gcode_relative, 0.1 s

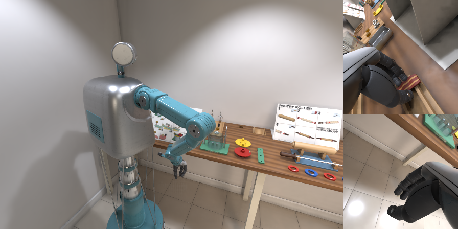R 129 -348 859, -18 0 -98, 98 0 -18, 24, tips 15 27 125, 21 67 126, 4 67 125. L 546 218 894, 0 0 -100, -32 95 0, 20, tips 15 -30 124, 21 -64 125, 4 -64 125. Base. Camera -479 -867 1585, 67 63 -38, 68 -73 -1

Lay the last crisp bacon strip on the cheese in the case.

T1 G91 G1 X0.0 Y0.0 Z0.0 A0.0 B0.0 C0.0 S24.3
T2 G91 G1 X-0.1 Y0.0 Z1.9 A0.0 B0.0 C0.0 S4.7
